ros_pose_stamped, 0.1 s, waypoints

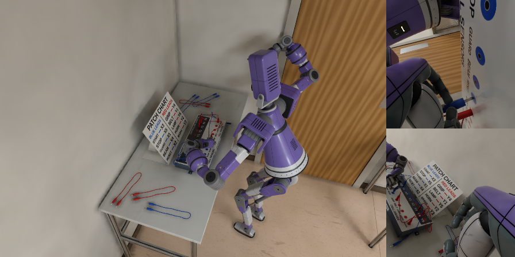R 291 -377 419, 16 21 -96, 58 77 27, 10, tips 17 29 106, 18 65 108, 6 43 74, -10 40 66. L 367 132 91, 41 -81 -41, 89 45 0, 1, tips 19 -34 106, 19 -55 108, 6 -45 64, -10 -43 56. Base. Camera -306 1232 1466, 42 -57 -70, -81 -59 -1
right_pose: {position: {x: 0.2911, y: -0.3770, z: 0.4191}, orientation: {x: 0.316, y: 0.939, z: 0.127, w: 0.044}}
right_gripper: {position: 0.0101}
right_thumb: {thumb_x: 0.0175, thumb_y: 0.0291, thumb_z: 0.1060}
right_index: {index_x: 0.0177, index_y: 0.0652, index_z: 0.1081}
right_middle: {middle_x: 0.0059, middle_y: 0.0432, middle_z: 0.0742}
right_ring: {ring_x: -0.0098, ring_y: 0.0403, ring_z: 0.0659}
left_pose: {position: {x: 0.3666, y: 0.1322, z: 0.0911}, orientation: {x: 0.443, y: 0.715, z: -0.285, w: 0.460}}
left_gripper: {position: 0.0010}
left_thumb: {thumb_x: 0.0187, thumb_y: -0.0341, thumb_z: 0.1063}
left_index: {index_x: 0.0188, index_y: -0.0553, index_z: 0.1079}
left_middle: {middle_x: 0.0064, middle_y: -0.0449, middle_z: 0.0636}
left_ring: {ring_x: -0.0102, ring_y: -0.0432, ring_z: 0.0564}
base: {forward: 0.0000, left: 0.0000, turn_left: 0.000}

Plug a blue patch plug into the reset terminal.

right_pose: {position: {x: 0.2916, y: -0.3769, z: 0.4199}, orientation: {x: 0.316, y: 0.939, z: 0.127, w: 0.044}}
right_gripper: {position: 0.0116}
right_thumb: {thumb_x: 0.0175, thumb_y: 0.0290, thumb_z: 0.1060}
right_index: {index_x: 0.0174, index_y: 0.0658, index_z: 0.1079}
right_middle: {middle_x: 0.0058, middle_y: 0.0435, middle_z: 0.0737}
right_ring: {ring_x: -0.0099, ring_y: 0.0406, ring_z: 0.0652}
left_pose: {position: {x: 0.3652, y: 0.1345, z: 0.0871}, orientation: {x: 0.443, y: 0.717, z: -0.283, w: 0.458}}
left_gripper: {position: 0.0003}
left_thumb: {thumb_x: 0.0192, thumb_y: -0.0385, thumb_z: 0.1040}
left_index: {index_x: 0.0196, index_y: -0.0511, index_z: 0.1052}
left_middle: {middle_x: 0.0064, middle_y: -0.0446, middle_z: 0.0632}
left_ring: {ring_x: -0.0102, ring_y: -0.0432, ring_z: 0.0569}
base: {forward: -0.0001, left: 0.0001, turn_left: 0.000}
